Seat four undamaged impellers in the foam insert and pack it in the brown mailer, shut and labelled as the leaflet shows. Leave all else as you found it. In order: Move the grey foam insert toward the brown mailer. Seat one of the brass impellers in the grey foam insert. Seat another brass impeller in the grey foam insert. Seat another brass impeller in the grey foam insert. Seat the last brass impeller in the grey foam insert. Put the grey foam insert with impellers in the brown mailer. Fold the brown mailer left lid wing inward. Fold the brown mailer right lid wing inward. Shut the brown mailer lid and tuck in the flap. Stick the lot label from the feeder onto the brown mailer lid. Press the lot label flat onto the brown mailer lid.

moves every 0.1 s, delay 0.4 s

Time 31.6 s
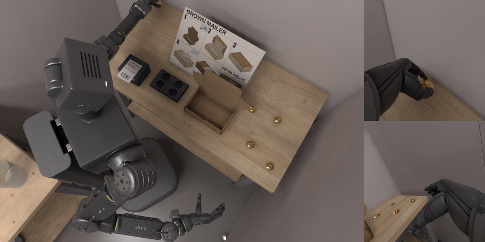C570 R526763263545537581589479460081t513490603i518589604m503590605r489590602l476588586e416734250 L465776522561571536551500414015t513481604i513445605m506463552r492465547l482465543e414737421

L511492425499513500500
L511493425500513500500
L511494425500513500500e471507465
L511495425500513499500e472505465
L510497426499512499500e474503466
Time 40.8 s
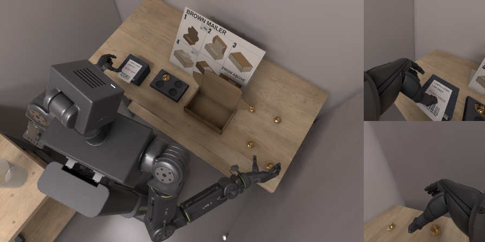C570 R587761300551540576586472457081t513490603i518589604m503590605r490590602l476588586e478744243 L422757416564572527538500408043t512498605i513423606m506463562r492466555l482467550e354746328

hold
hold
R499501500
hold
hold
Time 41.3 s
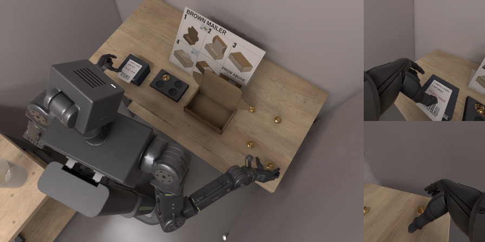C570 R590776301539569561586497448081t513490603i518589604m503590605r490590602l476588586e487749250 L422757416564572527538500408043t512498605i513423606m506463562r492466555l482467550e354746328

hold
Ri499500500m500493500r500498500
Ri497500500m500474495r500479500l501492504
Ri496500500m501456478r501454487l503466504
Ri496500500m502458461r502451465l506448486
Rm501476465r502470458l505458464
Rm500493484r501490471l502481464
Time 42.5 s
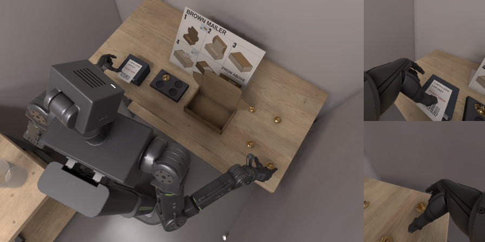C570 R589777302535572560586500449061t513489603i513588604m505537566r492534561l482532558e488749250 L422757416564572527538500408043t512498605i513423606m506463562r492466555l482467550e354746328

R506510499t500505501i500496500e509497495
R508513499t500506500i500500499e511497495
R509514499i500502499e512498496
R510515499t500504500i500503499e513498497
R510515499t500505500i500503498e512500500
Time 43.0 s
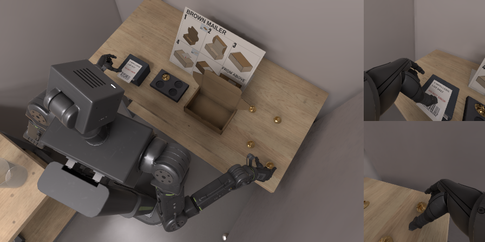C570 R590778302535572560586500449053t513493604i513581606m505537563r491534556l482532550e489749250 L422757416564572527538500408043t512498605i513423606m506463562r492466555l482467550e354746328

R510515499i500503498e510501502
R510515499t500504500i500508498e509502505
R510515499t500504500e509502506
R510515500t500504500e509502506
R510515500
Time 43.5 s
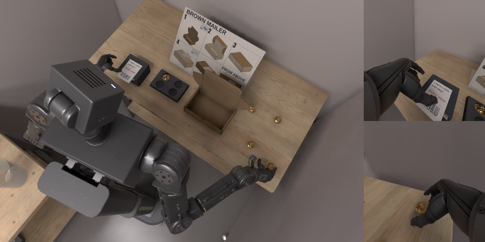C570 R594784301535572560586500449044t513501605i513577607m505537563r491534555l482533550e493748248 L422757416564572527538500408043t512498605i513423606m506463562r492466555l482467550e354746328

R508513499t500503500
R507510499t500503500
R504506499
R502503500
Rt500502500
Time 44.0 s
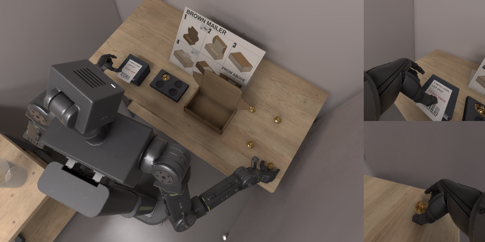C570 R598790301535572560586500450041t513507605i513583606m505537563r491534555l482533550e497749250 L422757416564572527538500408043t512498605i513423606m506463562r492466555l482467550e354746328

hold
hold
Rt500502500
hold
hold
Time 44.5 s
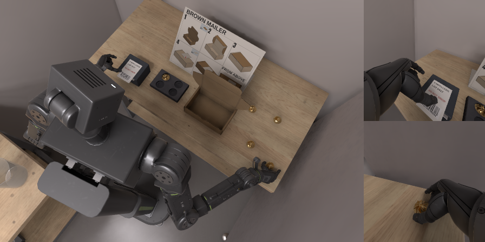C570 R600793301535572560586500449037t513510605i513583606m505537563r491534555l482533550e498749252 L422757416564572527538500408043t512498605i513423606m506463562r492466555l482467550e354746328

Rt500502500
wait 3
Rt500501500
hold
Rt500500499i500498501
Rt500505499i500493501m500500498r500501498l501501498
Rt500501500i500498500m500499500r500501500l501500500
Rt500501501i500499499r500500501
Rt500501501i500500499m500500501l500500501
Ri500498499
Rt500503500i500496500
Rt500504500i500495500
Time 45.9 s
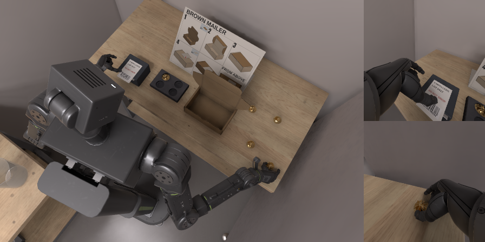C570 R600793301535572560586500449029t513517604i513578606m505537562r492534554l482533549e498749252 L422757416564572527538500408043t512498605i513423606m506463562r492466555l482467550e354746328

Ri500495500
Rt500504500i500495500
Rt500504500i500495500
Rt500505500i500495500
Ri500495500
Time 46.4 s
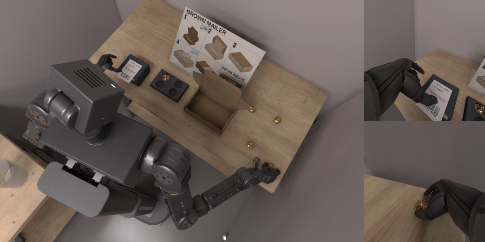C570 R600793301535572560586500449024t513519605i513574605m505537563r492534556l482533550e498749252 L422757416564572527538500408043t512498605i513423606m506463562r492466555l482467550e354746328

Rt500504500i500495500
Rt499505500i499495500
Rt500502499i500499500
Rt500506497i500495499m500500499r500500499l500500499
Rt501511496i501490498m500500497r500500497l500500498
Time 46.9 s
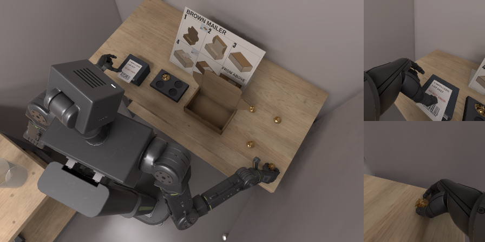C570 R600793301535572560586500449015t513524605i513566605m505537563r492534556l482533550e498749252 L422757416564572527538500408043t512498605i513423606m506463562r492466555l482467550e354746328

Rt501512496i501488498
Rm500500497r500500498l501500498
Rm500500497r500500498l501501498
Rr500500498
Rm500500497r500500498l500500498
hold
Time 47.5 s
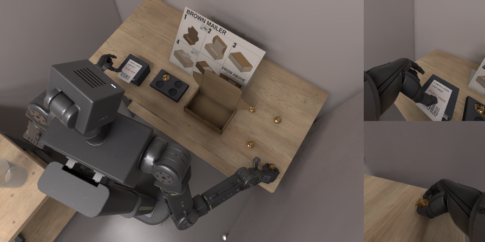C570 R600793301535572560586500449012t513526604i513565605m505537560r492534553l482533548e498749252 L422757416564572527538500408043t512498605i513423606m506463562r492466555l482467550e354746328

Rm501500498r500500498l500500498
Rt501511497m501500498r500500498
hold
Rm500501498r500501498l500501498
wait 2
R500496499
R500488500
R498476501r500501499
R493464505500499500500
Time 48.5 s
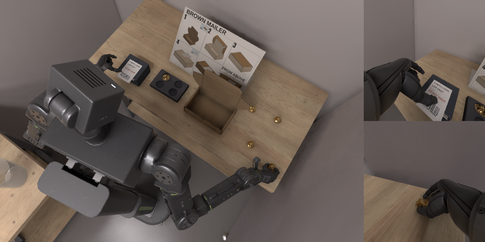C570 R600793301535572560586500449012t513527604i513565605m506538553r492534548l482535543e498749252 L422757416564572527538500408043t512498605i513423606m506463562r492466555l482467550e354746328

R484459512500497500500
R470462524500494500500e489495489
R457470534500491500500e485495489
R448476542501489500500e486493487
R443480545501488500500e492491484
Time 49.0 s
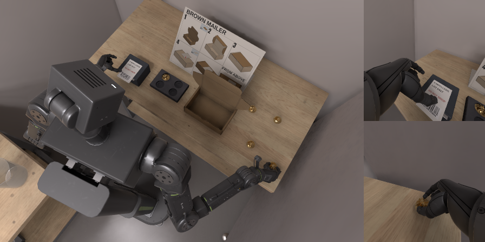C570 R599785302535572560586500450012t513527604i513565605m506538553r492535547l482535543e498749250 L422757416564572527538500408043t512498605i513423606m506463562r492466555l482467550e354746328

R442482546501487500500e493493488
R441484546501487500500e495495492
R441486547501487501500e498497495
R441487547501487501500e497501502
R441488548500487501500e498504506
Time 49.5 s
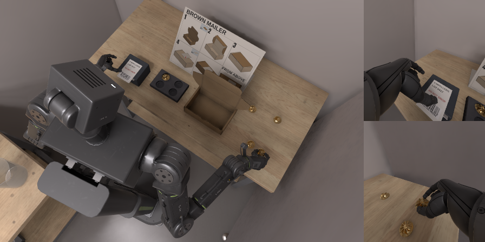C570 R581774316528572563592499460012t513527604i513565605m506538553r492535547l482535543e493746246 L422757416564572527538500408043t512498605i513423606m506463562r492466555l482467550e354746328

R440489548500487500500e501506509
R440490548500487500500e502508513
R440492548501487500500e504509516
R440493548501487501500e507511520
R440495548501487501500e503512525
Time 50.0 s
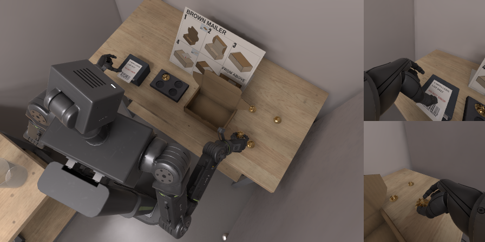C570 R558769335517572567597500476012t513527604i513565605m506538553r492535547l482535543e491746245 L422757416564572527538500408043t512498605i513423606m506463562r492466555l482467550e354746328

R440496548501487501500e503513529
R440498548500487500500e506513532
R440500548500487500500e502514535
R441502548500486500500e495513537
R441503548501486500500e488512539
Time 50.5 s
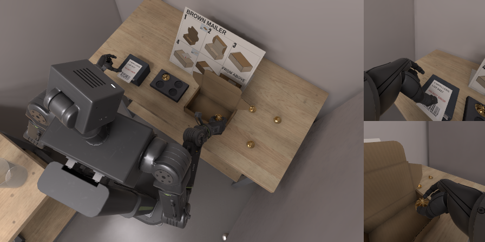C570 R535766354506572569600500492012t513527604i513565605m506538553r492535547l482535543e492750252 L422757416564572527538500408043t512498605i513423606m506463562r492466555l482467550e354746328

R440505548501486501500e484510540
R439506548501487500500e483508540
R440508548500487500500
R440510548500487500500
R441512548500486501500e489502542
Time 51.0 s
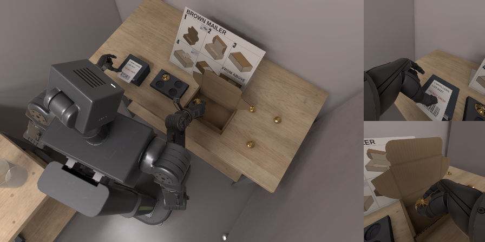C570 R512767373494572569600500509012t513527604i513565605m506538553r492535547l482535543e491755265 L422757416564572527538500408043t512498605i513423606m506463562r492466555l482467550e354746328

R441513547501486501500e499501545
R443516545501487501500e510500547
R449520540500488500500e517499546
R460524532500490500500e518497540
R475525519e514497526
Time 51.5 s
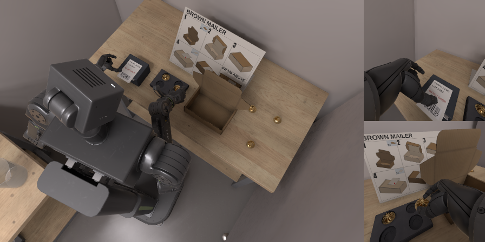C570 R488771392483572567597500525012t513527604i513565605m506538553r492535547l482535543e484758282 L422757416564572527538500408043t512498605i513423606m506463562r492466555l482467550e354746328

R488521509e509498513
R496514502
hold
R500502499
hold
